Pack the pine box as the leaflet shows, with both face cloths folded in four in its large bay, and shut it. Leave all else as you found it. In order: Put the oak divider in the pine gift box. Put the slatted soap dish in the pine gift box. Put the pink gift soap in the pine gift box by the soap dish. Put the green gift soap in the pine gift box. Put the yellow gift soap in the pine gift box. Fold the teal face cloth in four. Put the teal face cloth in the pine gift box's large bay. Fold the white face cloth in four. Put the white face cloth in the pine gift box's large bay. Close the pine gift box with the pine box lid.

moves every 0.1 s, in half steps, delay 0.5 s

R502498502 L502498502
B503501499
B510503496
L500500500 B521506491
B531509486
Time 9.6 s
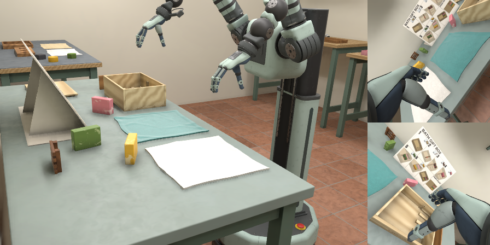C519 R470545605500600500406500466081t513490603i518589604m503589605r489590602e531478669 L536565518500600500594500534081t513510603i518411604m503411605r489410602e576473571

B540511483
B547513480
B552515478
B554515477
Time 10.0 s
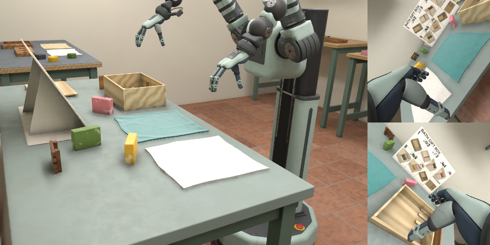C519 R469544605499600500406499467081t513490603i518589604m503589605r489590602e530478668 L534565517500600500594500533081t513510603i518411604m503411605r489410602e575473570

B555515476
B554515477
B550514479
B545513481
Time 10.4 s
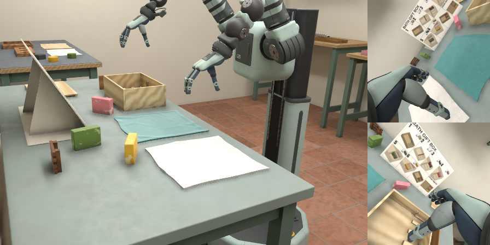C519 R454545602500600501404500471081t513490603i518589604m503589605r489590602e519479662 L516565511500600500596499529081t513510603i518411604m503411605r489410602e559473562

B538511483
B528508487
B518505492
hold
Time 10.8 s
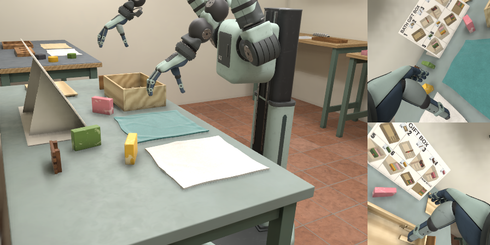C519 R431545598500600501402500478081t513490603i518589604m503589605r489590602e502478655 L486565504501600501598499522081t513510603i518411604m503411605r489410602e535473552

hold
hold
R503498506500496500500t500503501i500497501m500497500r500497500 B501500500
R497502508500492500500t500506501i500493501m500493500r500493500
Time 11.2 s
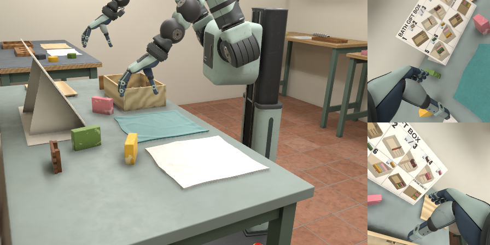C519 R417545597500600501402500483081t513490603i518589604m503589605r489590602e490478651 L468566500501600501598499517081t513510603i518411604m503411605r489410602e518473546

R497504514500488500500t500510501i500490501m500490500r500490500
R502502522500482500500t500511500i500490500m500489500r500490500
R509496531500474500500t500511500i500490500m500489500r500490500
R507496538500470500500t500511500i500490500m500489500r500489500
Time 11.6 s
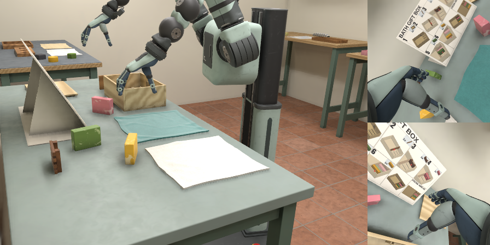C519 R417545598500600500401500483081t513490603i518589604m503589605r489590602e489478650 L468565501500600500599500517081t513510603i518411604m503411605r489410602e516473546

R506500542500466500500t500511500i500490500m500489500r500489500
R504502542498464500500t500505500i500499500m500499500r500494500
R504504542498462500500t501516498i500493499m500496499r500495500
R506504542500462500500t500501500i500498500m500497500r500498500
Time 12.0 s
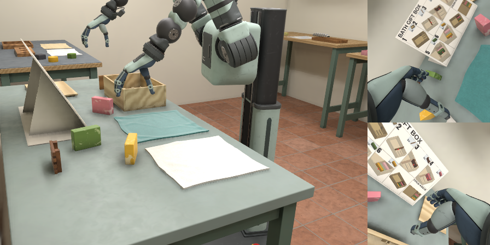C519 R416545601500600501404500472063t513501605i518577605m503578605r490578602e488479655 L467565500501600501599499517081t513510603i518411604m503411605r489410602e515473546

R506502544500464500500t500501500i500496500m500495500r500497500
R506502544500464500500t500509498i500493499m500496499
R506506542500462500500t500499500i500499500m500499500r500499500
R505508540500462500500
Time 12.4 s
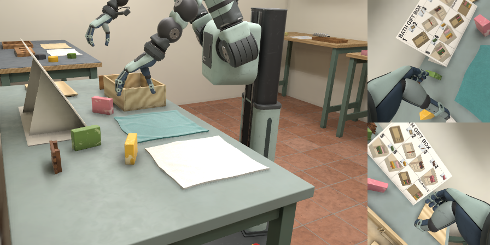C519 R417546609500600500414500449044t513512605i518568606m503569605r490567602e490481667 L467565500501600500599499517081t513510603i518411604m503411605r489410602e515473546

R505508540500462500500
R507508540500464500500i500501500
R508510541500464500500
R508512541500464500500
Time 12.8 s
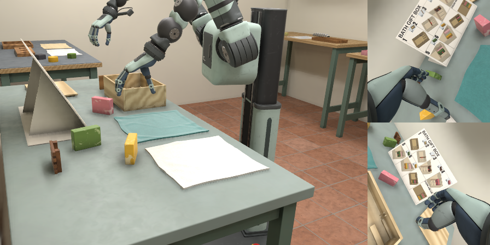C519 R418546617499600500428499431033t513518604i518563605m503564605r490564602e491485677 L467565500500600500599499517081t513510603i518411604m503411605r489410602e515473546

R506514542500462500500
R505514540500462500500
R505516540500462500500
R507518540502464500500
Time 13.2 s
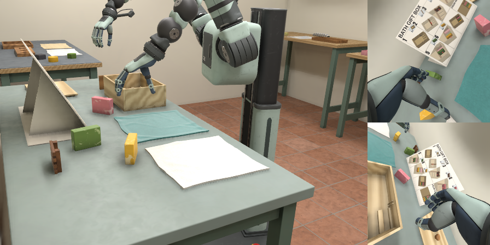C519 R419548625499600500450499414036t513515604i518564605m503564605r490564602e491489683 L467565501501600500599499517081t513510603i518411604m503411605r489410602e515473546

R505520540502464500500
R505522540500464500500
R505524538500462500500
R507526540500462500500
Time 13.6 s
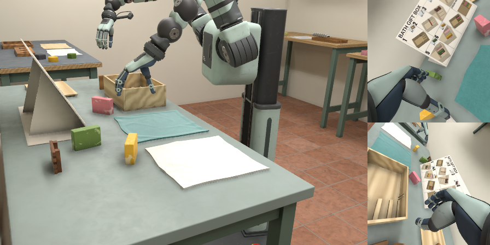C519 R420551634499600499474499403036t513515604i518564605m503564605r490564602e490491686 L467565501500600500599499517081t513510603i518411604m503411605r489410602e515473546

R507530540500462500500
R507534538500464500500
R507548534502468500500
R506560528502472500500
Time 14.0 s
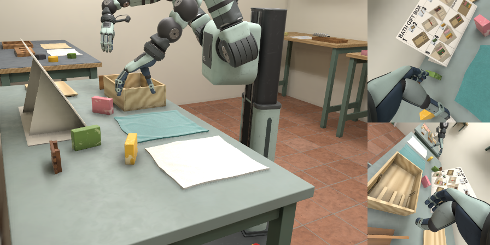C519 R421556643499600499504499400036t513515604i518564605m503564605r490564602e487493685 L467565501500600500599499517081t513510603i518411604m503411605r489410602e515473546

R506564522500478500500
R505556514500486500500
R505540510500492500500
R504526504500494500500
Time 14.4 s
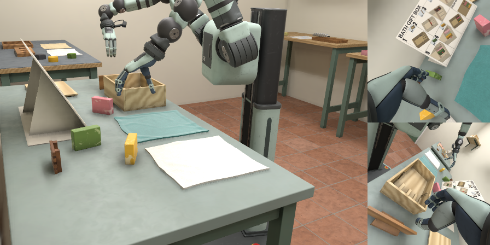C519 R422563651500600499531499405036t513515604i518564605m503564605r490564602e483496682 L467565501500600500599499517081t513510603i518411604m503411605r489410602e515473546

R504512502
hold
hold
R502498498
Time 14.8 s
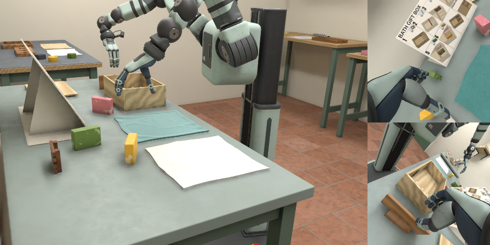C519 R423576656500600499544499410036t513515604i518564605m503564605r490564602e478501681 L467565501501600500599499517081t513510603i518411604m503411605r489410602e515473546

hold
R502502500
R502508500
R502516502
R502524504500498502500
R504532504
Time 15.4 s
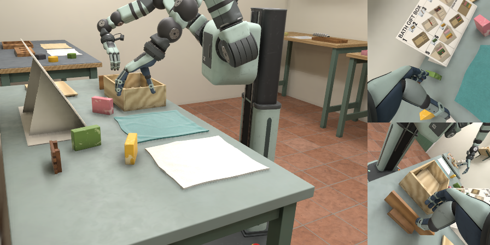C519 R423578656500600499545499411036t513515604i518564605m503564605r490564602e476502680 L467565501500600500599499517081t513510603i518411604m503411605r489410602e515473546

R504536502
R504536500
R504530500
R502520500
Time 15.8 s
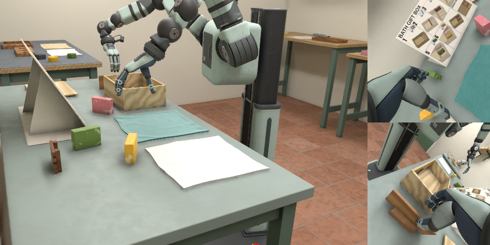C519 R423581656500600499545499411036t513515604i518564605m503564605r490564602e476503680 L467565501501600500599499517081t513510603i518411604m503411605r489410602e515473546

R502510500
hold
hold
hold
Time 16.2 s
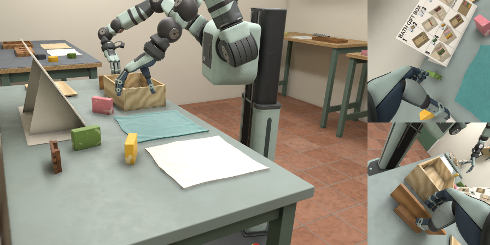C519 R423589657500600499546500411036t513515604i518564605m503564605r490564602e474506680 L467565501501600500599499517081t513510603i518411604m503411605r489410602e515473546

hold
hold
R506496497
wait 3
Rt500501500i500499500m500499500r500498500
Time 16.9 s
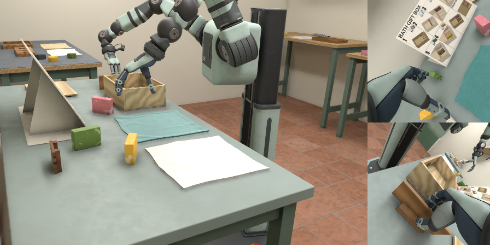C519 R423591657500600499546500411036t513515604i518564605m503564605r490564602e473508680 L467565501501600500599499517081t513510603i518411604m503411605r489410602e515473546

Rt500505500i500495500m500495500r500495500
Rr500495500
Rt500504500i500495500m500495500r500495500
Rt500504500i500495500m500495500r500495500
Ri500495500m500495500r500495500
Rt500504500i500495500m500495500r500495500
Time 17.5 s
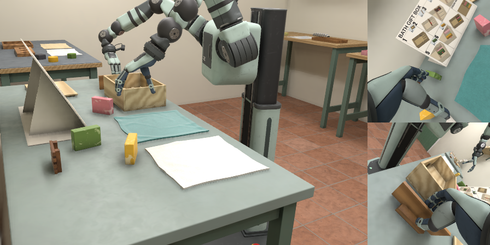C519 R423591657500600499546500411036t513515604i518564605m503564605r490564602e473508680 L467565501501600500599499517081t513510603i518411604m503411605r489410602e515473546

Rt500504500i500495500m500495500r500495500
Rt500504500i500495500m500495500r500495500
Rt500504500i500495500m500495500r500494500
Rt500504500i500495500m500495500r500494500
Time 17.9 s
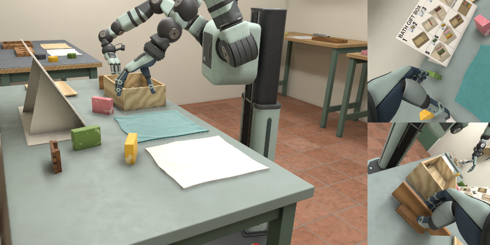C519 R423591657500600499546500411025t513520604i518557605m503558605r490557602e473508680 L467565501501600500599499517081t513510603i518411604m503411605r489410602e515473546

Rt500504500i500495500m500495500r500494500
Rt500505500i500494500m500495500r500495500
Rt499505500i500495500m500495500
Rt500507498i500496498m500499499r500498499
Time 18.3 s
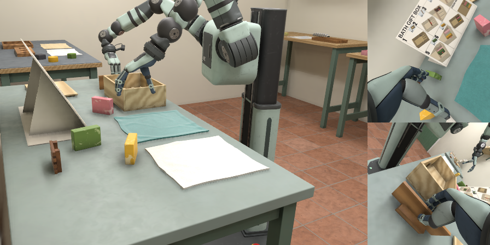C519 R423591657500600499546500411014t513525604i518551605m503551605r490551602e473508680 L467565501501600500599499517081t513510603i518411604m503411605r489410602e515473546

Rt502517493i499491495m500497497r501496498
Rt503526488i499487493m500495496r501495498
Rt503524489
Rt502524489i497486494m501493497
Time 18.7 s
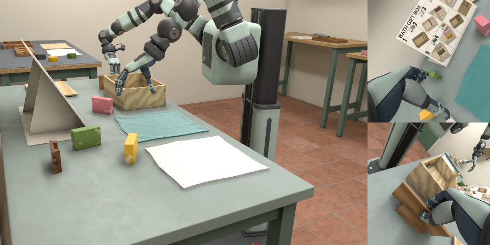C519 R423591657500600499546500411004t513529605i518546606m503546605r489545603e473508680 L467565501501600500599499517081t513510603i518411604m503411605r489410602e515473546

hold
Rt502525488m501495498
Ri494487493
R502492500
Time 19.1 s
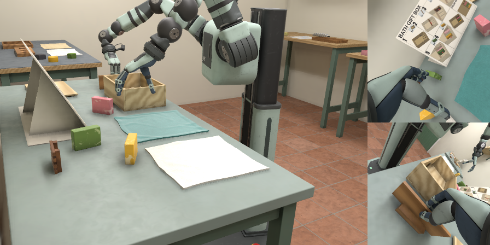C519 R423591657500600499546500411001t513531604i519544605m503544604r490544603e473508680 L467565501501600500599499517081t513510603i518411604m503411605r489410602e515473546

R502484498
R502472498
R502462498
R504448498i494486493r501494497
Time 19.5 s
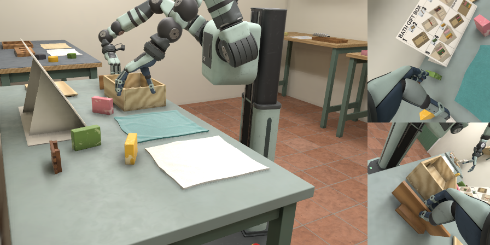C519 R423591657500600499546500411001t514530604i522543605m504544604r490543603e473508680 L467565501501600500599499517081t513510603i518411604m503411605r489410602e515473546

R506436495
R507428491
R509424485r500498499
R516428475
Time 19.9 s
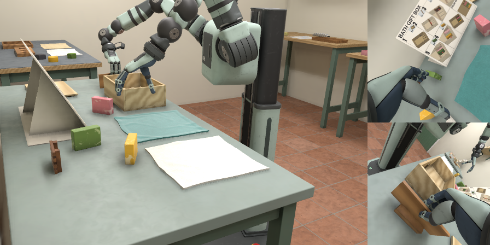C519 R423588657500600499546500411000t514530604i523542605m504544605r490543603e474506680 L467565501501600500599499517081t513510603i518411604m503411605r489410602e515473546

R527438462
R536458447
R541478438e518480500
R542488434500500498500
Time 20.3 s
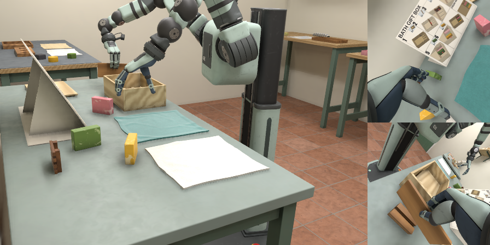C519 R424576656499600499546500411000t514531604i516545605m504543604r490540601e478500680 L467565501501600500599499517081t513510603i518411604m503411605r489410602e515473546

R542492432
R542494432
R544496430
R543504436
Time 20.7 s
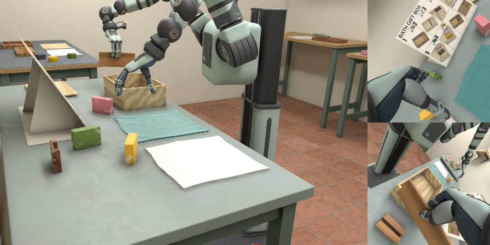C519 R428564649499600499546500411000t514531604i516545605m504543604r490540601e484493680 L467565501501600500599499517081t513510603i518411604m503411605r489410602e515473546

R537512443
R530518453
R525520464
R518516476
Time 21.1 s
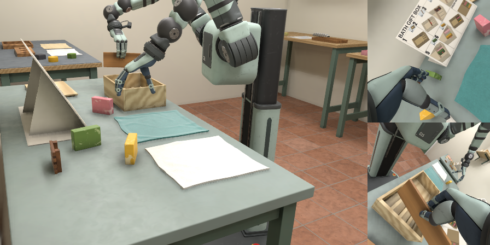C519 R436562635500600500546499411000t514531604i516545605m504543604r490540601e487490680 L467565501501600500599499517081t513510603i518411604m503411605r489410602e515473546

R513508485t501523489r500500501
R507502493
hold
R502500500r500497499
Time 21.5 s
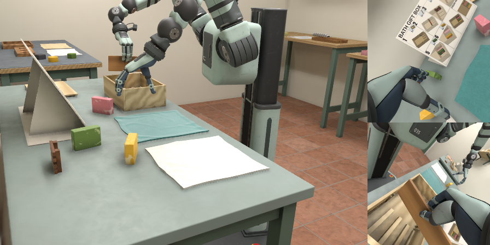C519 R444564623500600500546500411000t514531604i516545605m504543604r490540601e487489679 L467565500500600500599499517081t513510603i518411604m503411605r489410602e515473546

hold
hold
hold
R502498500500498500500
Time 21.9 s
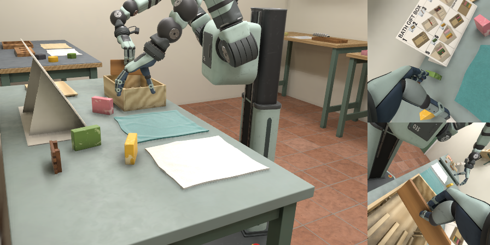C519 R446567619500600499546499411000t514531604i516545605m504543604r490541602e486489678 L467565501501600500599499517081t513510603i518411604m503411605r489410602e515473546

R502500502500496500500
R502502502500494500500
R504502502498490498500
R502502500498486498500
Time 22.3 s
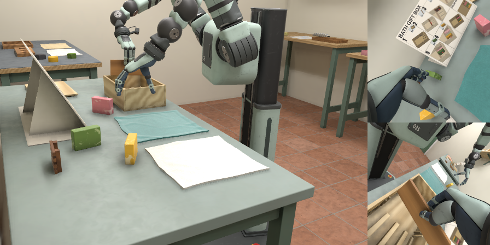C519 R446567619500600499546499411000t514531604i516545605m504543604r489540602e486489678 L467565501501600500599499517081t513510603i518411604m503411605r489410602e515473546

R502504500498484498500
R502506500498484498500t500523489
R502506502498484498500
R502504502498486498500
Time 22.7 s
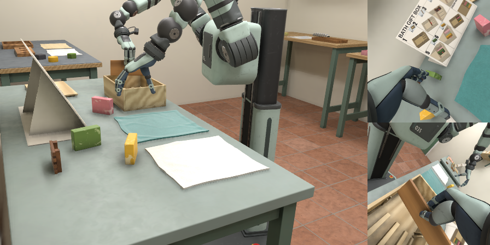C519 R446567619501600499549499413000t514531604i516545605m504543604r489540602e486489678 L467565501500600500599499517081t513510603i518411604m503411605r489410602e515473546

R502502502498488498500
R502502500498492498500
R502500500
R502500500500498500500
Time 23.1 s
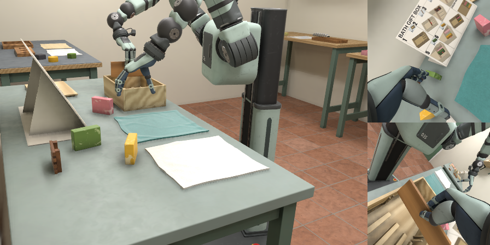C519 R446569619503600497558496419000t513531604i516545605m504543604r489540602e483490676 L467565500501600500599499517081t513510603i518411604m503411605r489410602e515473546

hold
hold
hold
R504498500502498498500
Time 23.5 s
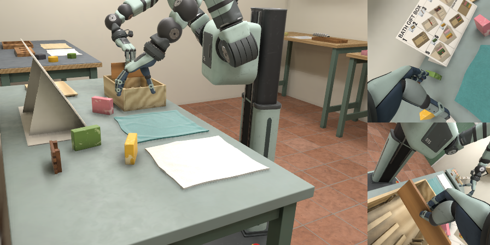C519 R446569619504600496564494424000t513531604i516545605m504543604r489540602e482491674 L467565500501600500599499517081t513510603i518411604m503411605r489410602e515473546

R504500502502496498500
R502502500
hold
R502504500t500523490i500483492r501497499
R502506502
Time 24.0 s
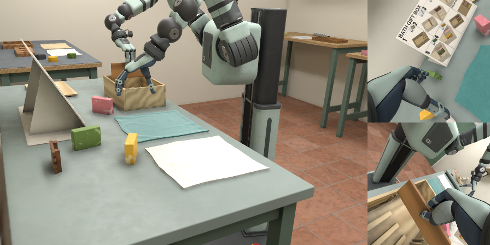C519 R446569619504600496565494424000t513531604i516545605m504543604r489540602e481491673 L467565501500600500599499517081t513510603i518411604m503411605r489410602e515473546

R502508500
R502510500t500524489i498486494m500496499r501496498
R502510500
R504510502
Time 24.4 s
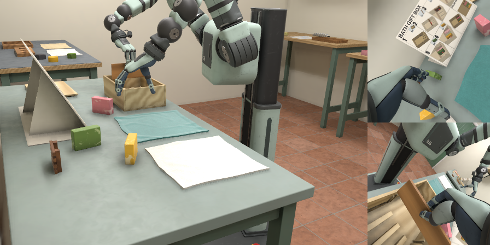C519 R446570619505600497566494425000t513531604i516545605m504543604r489540602e481491672 L467565500501600500599499517081t513510603i518411604m503411605r489410602e515473546

R504508500i501483492m500496497r501495497
R504508500
hold
hold
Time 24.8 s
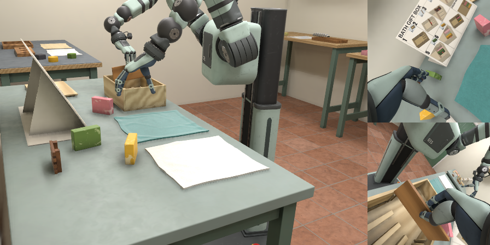C519 R446572619505600497566494425001t512531604i517544605m504543605r490542603e480492672 L467565500501600500599499517081t513510603i518411604m503411605r489410602e515473546

Ri499485492m500496498
hold
Rt502524489i498486493
Ri496487494
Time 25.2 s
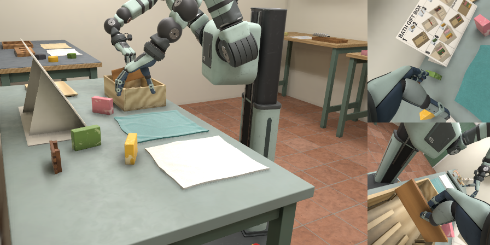C519 R446573619505600497566494425000t511531604i517544606m504544605r490542603e479492672 L467565500500600500599499517081t513510603i518411604m503411605r489410602e515473546

Rt502524489i495488495
R504498502
R504492502i497485493
R504490502496504500500
R502488502490508503500
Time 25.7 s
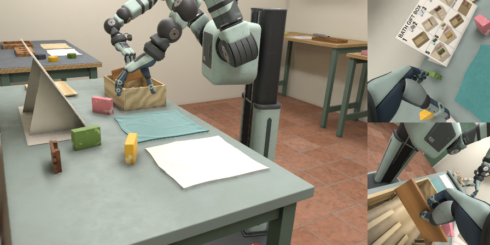C519 R446573619505600497566495425001t512531604i522544605m504543605r490541603e479492672 L467565500501600500599499517081t513510603i518411604m503411605r489410602e515473546

R502490502488510503500e509514537
R502490504488510503500
R500492504490510503500
R502492502492508505500t503523489r501494497
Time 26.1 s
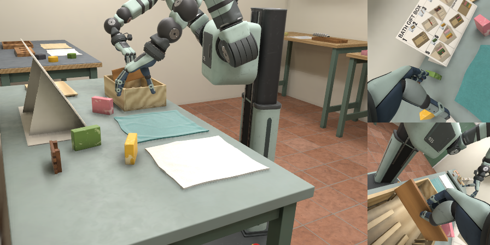C519 R446573619505600497566494425001t512531604i521545606m503544605r490542603e480492672 L467565500501600500599499517081t513510603i518411604m503411605r489410602e515473546

hold
hold
R502498500
hold
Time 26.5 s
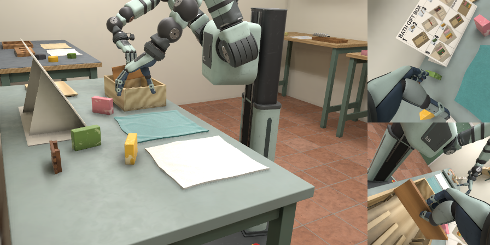C519 R446571620503599490561490422001t513531604i522544606m503544605r490542603e482494679 L467565501501600500599499517081t513510603i518411604m503411605r489410602e515473546

Rt503524489i494485492
hold
hold
R502498498500502502500
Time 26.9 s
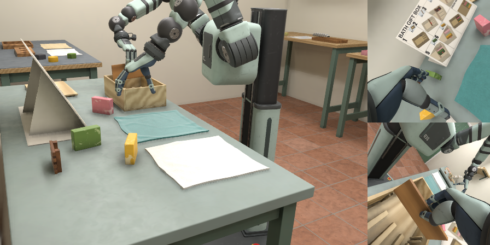C519 R446570620501599486559488420001t513531604i522544605m503544605r490542603e483494682 L467565501500600500599499517081t513510603i518411604m503411605r489410602e515473546

R502498496502506504500t504523489i496483492
R502498496505508506500
R504500498506506505500
hold
R504502498
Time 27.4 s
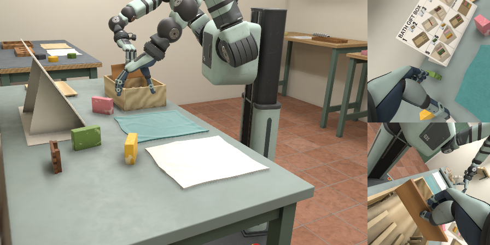C519 R446570620501599486559488420001t513531604i520545605m504544605r490541603e483494681 L467565501501600500599499517081t513510603i518411604m503411605r489410602e515473546

R502504500
R502504500
R502504500498500502500
R502506500
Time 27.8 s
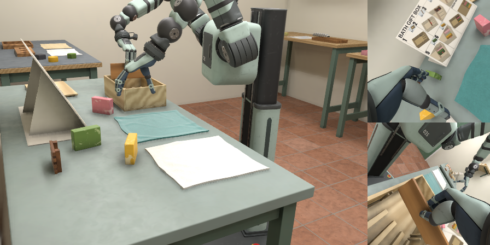C519 R446570620497599489556492417000t514532604i518546606m504543605r490540602e485493681 L467565501501600500599499517081t513510603i518411604m503411605r489410602e515473546

R502506500t502522491i499481491m500497499r500498499
R500506500
hold
hold
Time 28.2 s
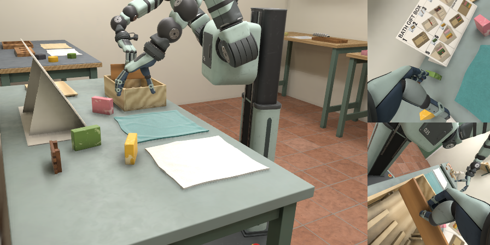C519 R446571619497599490555493417000t514532604i518546606m504543604r490540602e485493681 L467565501501600500599499517081t513510603i518411604m503411605r489410602e515473546

hold
R504496500
R506496501502500500500t500521490
R506496501
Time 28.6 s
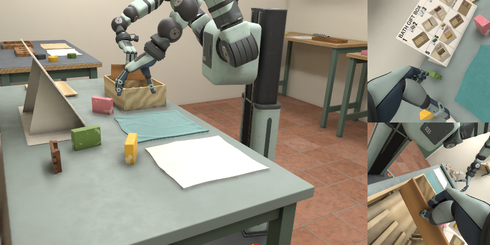C519 R446572619496599489555493417000t515532604i517546606m503543605r490539601e484493681 L467565501500600500599500517081t513510603i518411604m503411605r489410602e515473546

R504498500502500500500
R502500500504500498500
R500502498503500494500
R500502498503500492500
